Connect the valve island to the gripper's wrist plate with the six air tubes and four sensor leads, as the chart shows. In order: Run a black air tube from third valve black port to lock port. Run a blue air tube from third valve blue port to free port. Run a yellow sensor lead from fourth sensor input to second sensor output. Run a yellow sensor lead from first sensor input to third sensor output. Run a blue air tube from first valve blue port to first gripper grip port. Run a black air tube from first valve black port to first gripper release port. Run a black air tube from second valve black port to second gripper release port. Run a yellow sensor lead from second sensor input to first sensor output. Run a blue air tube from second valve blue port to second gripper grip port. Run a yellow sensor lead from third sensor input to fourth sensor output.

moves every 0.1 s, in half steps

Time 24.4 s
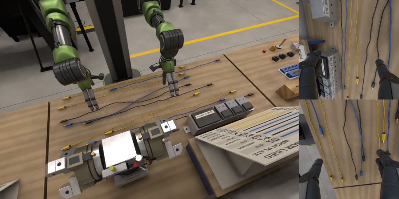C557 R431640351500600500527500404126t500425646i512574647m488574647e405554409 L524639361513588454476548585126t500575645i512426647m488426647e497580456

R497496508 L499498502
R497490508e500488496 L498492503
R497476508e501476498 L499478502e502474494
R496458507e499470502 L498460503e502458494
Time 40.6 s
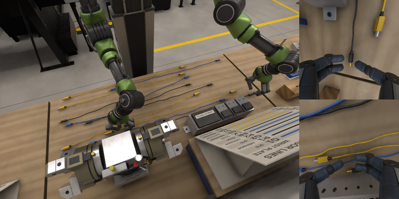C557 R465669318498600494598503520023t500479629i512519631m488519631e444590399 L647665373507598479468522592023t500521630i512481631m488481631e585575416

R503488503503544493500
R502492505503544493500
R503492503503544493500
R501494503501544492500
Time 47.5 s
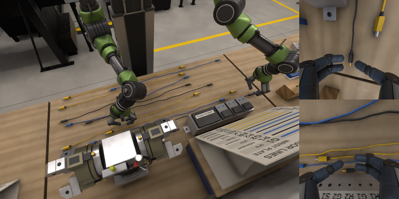C557 R467665323497600493594506534023t500479629i512519631m488519631e441591405 L647665373507598479468522592023t500521630i512481631m488481631e585575416

hold
R499498502
R499500497
R500504472
R499512444
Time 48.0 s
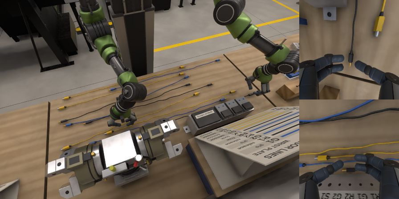C557 R467666321497600493594506534023t500479629i512519631m488519631e441591404 L647665373507598479468522592023t500521630i512481631m488481631e585575416

R499518427
R499524427
R498526448
R500524472
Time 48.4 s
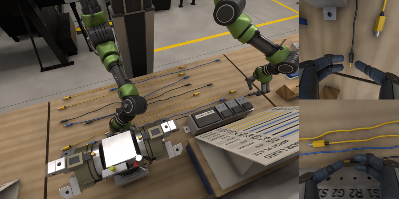C557 R467670309496600493594506534023t500479629i512519631m488519631e447589393 L648665373507598479468522592023t500521630i512481631m488481631e585575416

R499520491
R498514499
R495508507
R493506514
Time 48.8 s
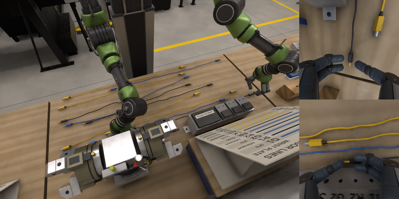C557 R467672309497600492594506534022t500479629i512519631m488518629e448589391 L647665373507598479468522592023t500521630i512481631m488481631e584575416

R488506526m500501502
R485506535m500502503
R482506542
R484504543m500504504
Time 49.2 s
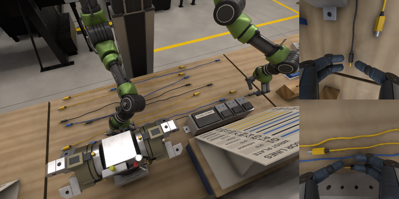C557 R465672314497600492594505534022t500479629i512519631m488518630e445590396 L647665373507598479468522592023t500521630i512481631m488481631e585575416

R487502534m500504504
R492496521500502500500m500501500
R496488511500508500500m500499499
R498482506501516498500
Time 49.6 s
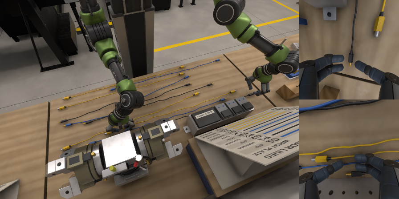C557 R464672318497600493595506531023t500479629i512519631m488520631e444590400 L647665373507598479468522592023t500521630i512481631m488481631e585575416

R501478503502528494500
R501480503503538493500
R501484503503542493500
R503488503503544493500
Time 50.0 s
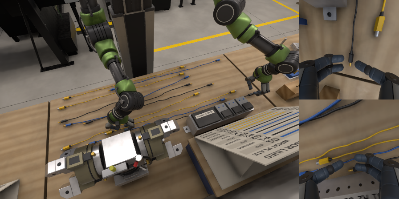C557 R465668318499600494600501510022t500479629i512519631m488519631e444590398 L647665373507598479468522592023t500521630i512481631m488481631e585575416

R502492505503546493500
R503492503503546493500
R503494503503546493500
R502494505502544490500
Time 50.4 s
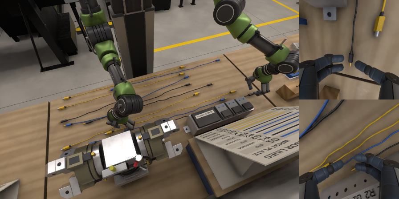C557 R466667319502600495598497481022t500479629i512519631m488519631e446589394 L647665373507598479468522592023t500521630i512481631m488481631e585575416

R502496505499544491500
R500496504499546491500
R500496504499546491500
R502498507499546491500
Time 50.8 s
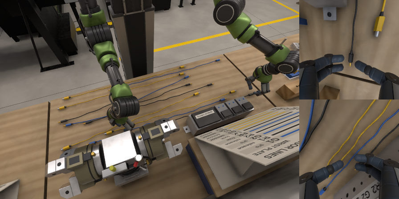C557 R466667319506600493589491455022t500479629i512519631m488519631e446589393 L647665373507598479468522592023t500521630i512481631m488481631e584575416

R502498507499544491500
R502500507496544492500
R502500507496544492500
R504500508496546492500
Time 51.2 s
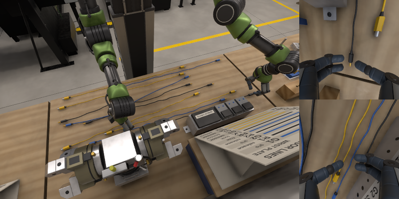C557 R467667320508599489573486433022t500479629i512519631m488519631e445589393 L647665373507598479468522592023t500521630i512481631m488481631e585575416

R502500505496546492500
R503500503496546492500
R504502501494546493500
R506502502494544493500
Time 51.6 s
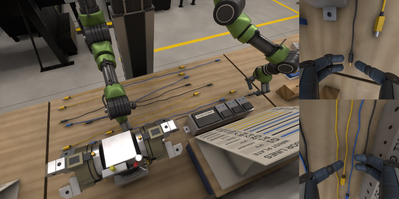C557 R468667320508598484551482416022t500479629i512519631m488519631e444590394 L647665373507598479468522592023t500521630i512481631m488481631e585575416

R503504503493538495500
R503504503495532496500
R501504503497522497500
R499502502499514497500
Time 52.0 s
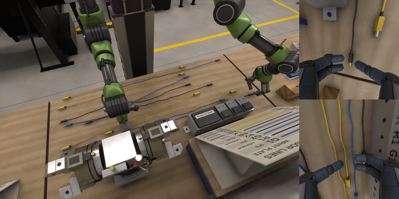C557 R469668321507598480534478408022t500479629i512519631m488519631e443590396 L647665373507598479468522592023t500521630i512481631m488481631e585575416

hold
hold
hold
R499486504496500499500
R497468507493500497500
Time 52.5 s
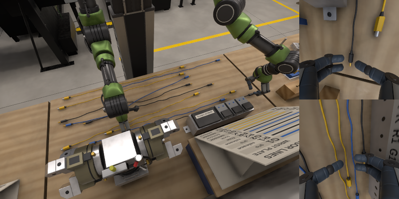C557 R469668321507597479532478408022t500479629i512519631m488519631e443590396 L647665373507598479468522592023t500521630i512481631m488481631e585575416

R495446513487500495500
R492434516483500494500
R492434516483500494500
R493446514487500495500
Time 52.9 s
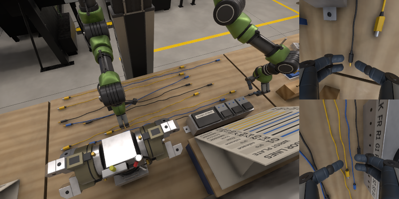C557 R468657323510595470531469410022t500479629i512519631m488519631e440591405 L647665373507598479468522592023t500521630i512481631m488481631e585575416

R497466509
R498486506500500500500
hold
hold
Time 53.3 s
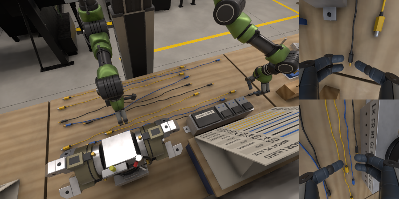C557 R468653324511594468531467411022t500479629i512519631m488519631e439591407 L647665373507598479468522592023t500521630i512481631m488481631e585575416

hold
hold
R497498503498492499500
R496500500497484501500
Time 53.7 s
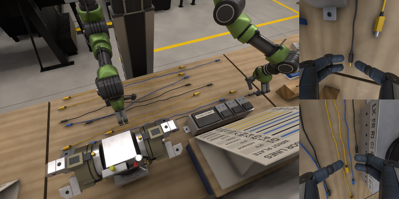C557 R468653324511594469532467411022t500479629i512519631m488519631e439591408 L647665373507598479468522592023t500521630i512481631m488481631e585575416

R496502500497472501500
R496504500499464504500
R497504501500460504500
R497504501502458507500
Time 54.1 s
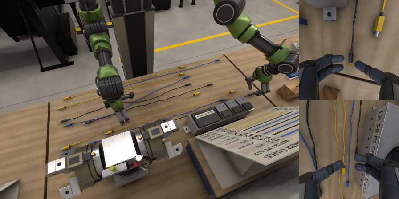C557 R468654324516594470549466420022t500479629i512519631m488519631e439591408 L647665373507598479468522592023t500521630i512481631m488481631e585575416

R496504500504458508500
R496506500505458510500
R496506499507460511500
R498506499508460512500
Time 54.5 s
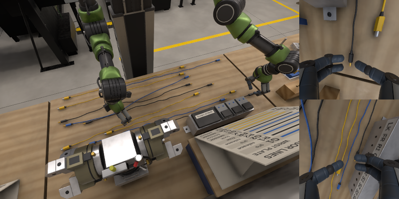C557 R467655324517596477570472434022t500479629i512519631m488519631e440591406 L647665373507598479468522592023t500521630i512481631m488481631e585575416

R498508499510460512500
R498508499512460515500
R498508499512460515500
R497508501510460514500
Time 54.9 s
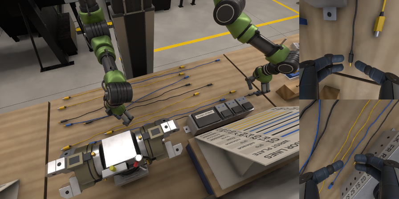C557 R467657324514598488586482452022t500479629i512519631m488519631e442591402 L647665373507598479468522592023t500521630i512481631m488481631e585575416

R498508499506460513500
R497510501504460512500
R497510501502460511500
R497510501500458511500
